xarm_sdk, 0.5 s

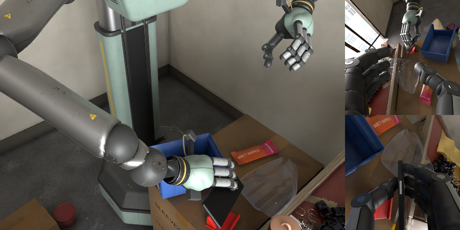R 588 -187 93, 25 78 -58, 62 33 71, 2, tips 0 -12 143, 23 8 146, 0 8 146, -23 8 146. L 518 43 293, 31 -82 -48, -87 -4 -49, 39, tips 0 29 145, 23 -28 147, 0 -28 147, -23 -28 147. Camera 859 -576 711, -57 47 -67, 64 77 -1
right.set_servo_cartesian([587.8, -186.8, 92.6, 129.1, -23.7, 144.3])
right.set_gripper_position(12)
right.move_thumb(0.0, -11.8, 143.3)
right.move_index(23.0, 7.9, 146.2)
right.move_middle(0.0, 7.8, 146.4)
right.move_ring(-23.0, 7.6, 146.4)
left.set_servo_cartesian([517.6, 42.6, 293.3, -134.2, -47.0, -124.2])
left.set_gripper_position(265)
left.move_thumb(0.0, 29.3, 145.0)
left.move_index(23.0, -27.7, 146.8)
left.move_middle(0.0, -27.7, 146.8)
left.move_ring(-23.0, -27.7, 146.8)

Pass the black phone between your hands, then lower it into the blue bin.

right.set_servo_cartesian([588.6, -188.8, 107.0, 129.0, -23.6, 144.4])
right.set_gripper_position(0)
right.move_thumb(0.0, 14.3, 128.3)
right.move_index(23.0, -7.8, 138.9)
right.move_middle(0.0, -9.3, 138.3)
right.move_ring(-23.0, -9.2, 138.2)
left.set_servo_cartesian([517.8, 42.7, 293.3, -134.3, -47.0, -124.1])
left.set_gripper_position(266)
left.move_thumb(0.0, 29.5, 145.5)
left.move_index(23.0, -28.6, 146.8)
left.move_middle(0.0, -28.6, 146.8)
left.move_ring(-23.0, -28.6, 146.8)
